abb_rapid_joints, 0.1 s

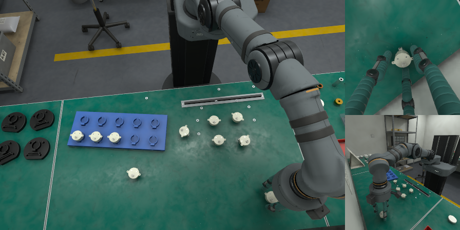R joints -5 -6 68 37 -25 84 -8, 741 115 829, 7 1 -100, 9 100 2, 48. Torso joints 695. Base. Camera 754 -163 1528, -42 0 -91, 10 99 -4
MoveAbsJ [-4.7,-6.4,67.6,37.1,-24.7,84.5,-8.2], vmax, fine, tool0;
g_MoveTo 48.3;
Set_torso [694.5];
Set_base [0.0,0.0,0.0];

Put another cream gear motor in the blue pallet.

MoveAbsJ [-4.8,-6.2,67.9,36.5,-24.9,84.9,-8.5], vmax, fine, tool0;
g_MoveTo 27.2;
